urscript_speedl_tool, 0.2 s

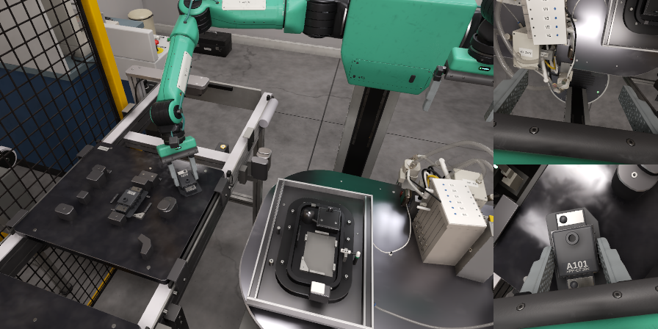R -193 757 711, 20 90 -39, -90 0 -44, 51. L 442 415 586, 0 100 0, -95 0 32, 110. Camera 1681, 0 70 71, 100 1 0

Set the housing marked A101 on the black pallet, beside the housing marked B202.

speedl(in_tool([-0.002, 0.001, 0.001, 0.00, 0.00, 0.00]), a=5) # right
rq_move(106) # right
speedl(in_tool([0.000, 0.000, 0.000, 0.00, 0.00, 0.00]), a=5) # left
rq_move(0) # left
